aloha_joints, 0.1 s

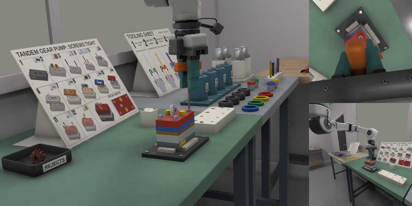R joints -12 99 106 113 -92 -72 -140, 618 -265 998, 0 0 -100, -64 76 0, 21. Torso joints 479. Base. Camera 612 724 1169, 10 -97 -21, -99 -8 -6
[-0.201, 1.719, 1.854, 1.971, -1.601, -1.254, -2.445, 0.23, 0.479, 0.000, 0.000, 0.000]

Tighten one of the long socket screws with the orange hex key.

[-0.200, 1.715, 1.862, 1.971, -1.594, -1.249, -2.372, 0.00, 0.479, 0.000, 0.000, 0.000]
